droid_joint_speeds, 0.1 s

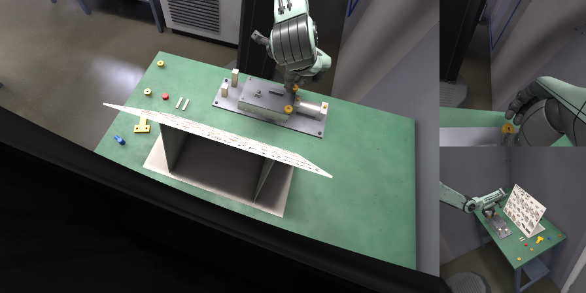R joints -15 30 52 29 -107 -130, 507 204 908, -2 2 -100, -84 54 3, 24, tips 19 35 149, 31 77 150, 9 78 149, -13 48 79. Torso joints 841. Base. Camera 978 136 1405, -37 -14 -92, -33 94 -1

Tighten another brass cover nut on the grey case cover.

[-0.14, 0.22, -0.40, -0.30, -0.11, -0.60, 0.79, 0.000, 0.000, 0.000, 0.000, 0.000, 0.000, 0.000, 0.000, 0.000, 0.000, 0.000, 0.000, 0.000, 0.000, 0.000, 0.00]
